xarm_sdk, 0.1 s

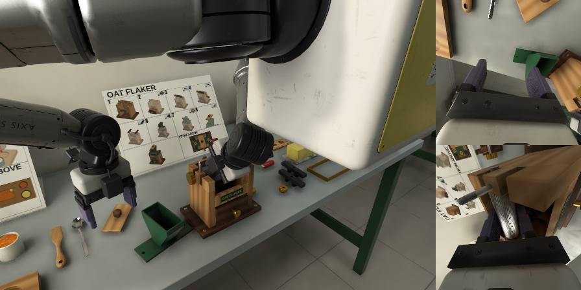R 295 59 985, 71 0 -71, -71 0 -71, 35. L 290 325 987, 0 0 -100, 20 -98 0, 75. Base. Camera -189 381 1349, 74 -50 -45, -56 -83 -1
right.set_servo_cartesian([295.2, 58.9, 984.5, -135.1, 0.1, -90.1])
right.set_gripper_position(317)
left.set_servo_cartesian([290.1, 325.4, 987.1, -180.0, 0.0, 11.8])
left.set_gripper_position(682)
base.move(0.0, 0.0, 0.0)

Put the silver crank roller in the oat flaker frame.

right.set_servo_cartesian([286.0, 58.0, 998.9, -135.0, 0.1, -90.1])
right.set_gripper_position(371)
left.set_servo_cartesian([290.1, 325.5, 987.2, -180.0, 0.0, 11.8])
